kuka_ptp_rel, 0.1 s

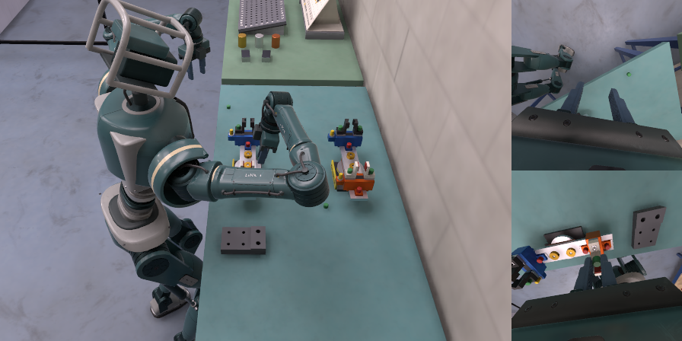R joints 110 49 -96 123 -62 88 103, 321 -148 200, -18 10 -98, -50 -87 0, 15. L joints 101 79 -78 123 -75 108 -27, 338 335 230, 0 -1 -100, 96 27 0, 47. Torso joints 404. Base. Camera -212 -964 1110, 38 60 -70, 85 -52 2

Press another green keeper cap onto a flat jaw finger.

R: PTP_REL {A1 -1.11, A2 -0.20, A3 -0.67, A4 0.44, A5 -1.46, A6 -1.07, A7 0.30}
R: GRIP(0.0)
L: PTP_REL {A1 -0.01, A2 0.08, A3 0.00, A4 0.02, A5 -0.01, A6 -0.02, A7 -0.06}
